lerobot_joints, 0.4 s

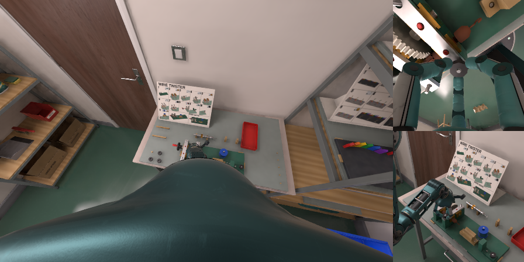R joints -4 -17 119 7 -63 170, 346 32 123, 0 0 -100, -97 -23 0, 26, tips 0 -20 152, 18 11 152, -19 11 152. Torso joints 834. Base. Camera 96 4 912, 50 3 -87, 7 -100 0
{"j1.pos": -4.4, "j2.pos": -16.6, "j3.pos": 119.2, "j4.pos": 6.5, "j5.pos": -63.2, "j6.pos": 170.1, "grip.pos": 17, "thumb_x.pos": 0.0, "thumb_y.pos": -19.8, "thumb_z.pos": 151.8, "index_x.pos": 18.4, "index_y.pos": 10.6, "index_z.pos": 151.9, "middle_x.pos": -19.3, "middle_y.pos": 11.1, "middle_z.pos": 152.0, "t1.pos": 834.0, "forward.pos": 0.0, "left.pos": 0.0, "turn_left.pos": 0.0}

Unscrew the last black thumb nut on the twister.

{"j1.pos": -1.5, "j2.pos": -16.2, "j3.pos": 118.9, "j4.pos": 14.2, "j5.pos": -65.4, "j6.pos": 158.0, "grip.pos": 14, "thumb_x.pos": 0.0, "thumb_y.pos": 11.3, "thumb_z.pos": 132.3, "index_x.pos": -20.1, "index_y.pos": -11.2, "index_z.pos": 120.1, "middle_x.pos": 19.0, "middle_y.pos": -11.6, "middle_z.pos": 120.2, "t1.pos": 834.1, "forward.pos": 0.0, "left.pos": 0.0, "turn_left.pos": 0.0}
